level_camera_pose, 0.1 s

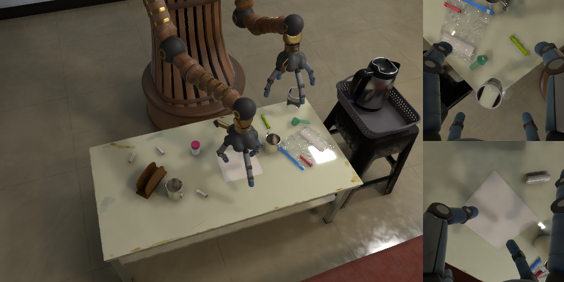R 122 1178 833, 0 100 0, 96 0 27, 86, tips 0 -53 179, 143 0 160, 0 53 179, -146 0 157. L 351 1076 1129, 10 97 -22, -95 3 -31, 195, tips 0 110 179, 110 0 179, 0 -110 179, -110 0 179. Camera 1240, 1 79 61, 100 -1 0
R531794458500600500596500527086t500500500i500500500m500500500r500500500 L588769532510597478405503469195t500500500i500500500m500500500r500500500

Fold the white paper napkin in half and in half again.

R531800460500600500596500527086i504500496
